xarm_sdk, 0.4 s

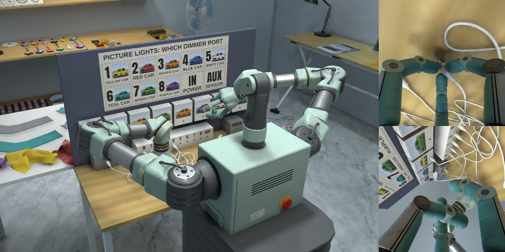R 505 -159 251, 53 63 -56, -84 33 -43, 31, tips 0 28 102, 19 11 147, -19 11 146. L 442 83 25, 0 0 -100, 60 80 0, 13, tips 0 16 132, 11 -7 132, -12 -7 131. Base. Camera -667 623 924, 76 -45 -47, -51 -86 0
right.set_servo_cartesian([505.4, -159.1, 250.6, -142.5, 44.9, -82.8])
right.set_gripper_position(187)
right.move_thumb(0.0, 28.1, 102.4)
right.move_index(18.8, 10.5, 146.6)
right.move_middle(-18.5, 10.5, 146.5)
left.set_servo_cartesian([441.7, 83.0, 24.7, 179.8, -0.2, 142.8])
left.set_gripper_position(77)
left.move_thumb(0.0, 16.4, 131.9)
left.move_index(11.2, -6.8, 132.3)
left.move_middle(-11.8, -7.1, 131.4)
base.move(0.0, 0.0, 0.0)

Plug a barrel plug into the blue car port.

right.set_servo_cartesian([504.9, -152.6, 248.8, -142.3, 45.4, -81.9])
right.set_gripper_position(185)
right.move_thumb(0.0, 28.0, 102.5)
right.move_index(18.4, 10.4, 146.5)
right.move_middle(-18.3, 10.3, 146.3)
left.set_servo_cartesian([443.2, 82.3, 43.9, 179.8, -0.2, 141.3])
left.set_gripper_position(0)
left.move_thumb(0.0, 12.4, 130.0)
left.move_index(9.2, -2.8, 130.3)
left.move_middle(-10.3, -4.7, 130.4)
base.move(0.1, 0.0, 0.0)
